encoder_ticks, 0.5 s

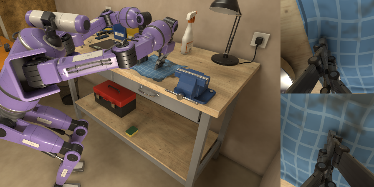R joints 136 32 -74 53 -73 98 10, 688 109 917, -15 15 -98, 68 -70 -21, 0. L joints 130 81 -74 103 104 -97 97, 605 205 917, 1 0 -100, 70 -71 0, 0. Torso joints 234. Camera 517 -917 1397, 5 83 -55, 100 -6 0
3595,2409,1211,2654,1217,3161,2157,0,3525,2974,1202,3224,3233,950,3150,0,234

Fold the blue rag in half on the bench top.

3592,2406,1208,2650,1216,3161,2155,0,3513,3025,1210,3266,3242,950,3141,0,234
